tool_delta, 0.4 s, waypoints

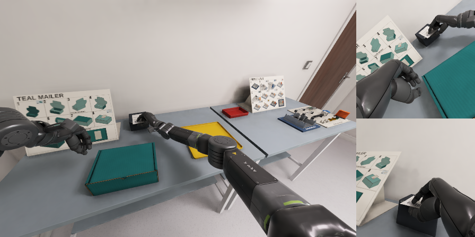R -235 426 612, -81 52 26, -24 -71 66, 1, tips 15 34 124, 16 56 125, 6 43 74, -10 40 66, -22 39 59. L -342 352 315, 10 99 5, 17 3 -99, 8, tips 15 -35 124, 21 -58 125, 4 -59 125, -13 -59 122, -27 -61 109. Base. Head -20 29. Camera 505, 1 54 84, 100 -3 0

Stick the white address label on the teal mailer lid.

R500500500500500500499t500507500i500499499m500500500r500500501l500500500 L500500500500500500501t500500500i500500500m500499500r500500500l500500500 B500500500
